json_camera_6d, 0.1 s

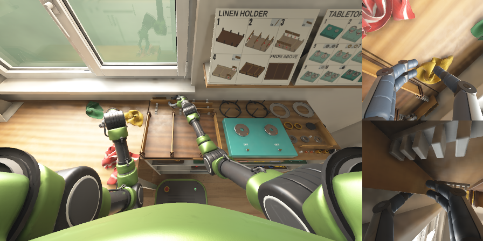R -74 -149 950, -70 -14 70, -39 90 -22, 22, tips 0 -24 145, 12 15 146, -12 15 147. L -363 20 737, -17 34 93, -61 -77 17, 32, tips 0 31 146, 12 -18 147, -12 -18 146. Base. Head 0 58. Camera 1559, 0 -53 -85
{"right": {"position": [-0.074, -0.149, 0.950], "rotation": [0.596, 0.423, 0.682, -0.387, 0.896, -0.217], "gripper": 0.022, "thumb": [0.000, -0.024, 0.145], "index": [0.012, 0.015, 0.146], "middle": [-0.012, 0.015, 0.147]}, "left": {"position": [-0.363, 0.020, 0.737], "rotation": [-0.776, 0.535, -0.335, -0.609, -0.774, 0.174], "gripper": 0.032, "thumb": [0.000, 0.031, 0.146], "index": [0.012, -0.018, 0.147], "middle": [-0.012, -0.018, 0.146]}, "base": [0.000, 0.000, 0.000], "head": [-0.001, 1.013]}

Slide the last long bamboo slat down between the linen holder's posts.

{"right": {"position": [-0.075, -0.145, 0.959], "rotation": [0.628, 0.414, 0.659, -0.381, 0.902, -0.204], "gripper": 0.021, "thumb": [0.000, -0.024, 0.145], "index": [0.012, 0.015, 0.146], "middle": [-0.012, 0.015, 0.147]}, "left": {"position": [-0.363, 0.020, 0.737], "rotation": [-0.776, 0.535, -0.335, -0.609, -0.774, 0.174], "gripper": 0.032, "thumb": [0.000, 0.031, 0.146], "index": [0.012, -0.019, 0.147], "middle": [-0.012, -0.018, 0.147]}, "base": [0.000, 0.000, 0.000], "head": [-0.001, 1.013]}
